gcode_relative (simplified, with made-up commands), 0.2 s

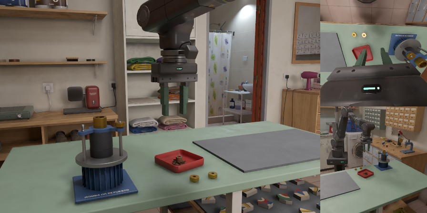R 520 322 200, 0 1 -100, -46 89 1, 41. Camera -165 350 318, 99 1 -16, 1 -100 -1

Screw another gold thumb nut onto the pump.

G91 G1 X6.3 Y-30.9 Z-23.8 A-0.1 B0.1 C-3.6 S42.2
